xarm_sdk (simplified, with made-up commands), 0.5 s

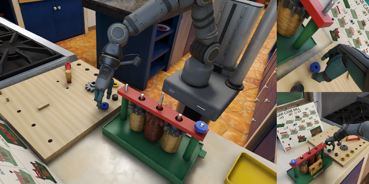R 542 -96 60, 0 0 -100, 94 34 0, 28, tips 13 11 104, 12 67 106, 5 37 62. Base. Camera 846 267 471, -63 -48 -61, -67 74 11
arm.set_servo_cartesian([542.1, -96.5, 59.6, 180.0, 0.0, 110.0])
arm.set_gripper_position(298)
arm.move_thumb(12.6, 11.1, 104.5)
arm.move_index(12.2, 67.1, 105.6)
arm.move_middle(5.1, 36.9, 62.3)
base.move(0.0, 0.0, 0.0)

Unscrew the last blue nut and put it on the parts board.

arm.set_servo_cartesian([542.3, -96.5, 151.4, 180.1, 0.0, 110.0])
arm.set_gripper_position(302)
arm.move_thumb(12.7, 10.9, 104.5)
arm.move_index(12.3, 67.2, 105.6)
arm.move_middle(5.1, 37.0, 61.8)
base.move(0.2, 0.0, 0.0)
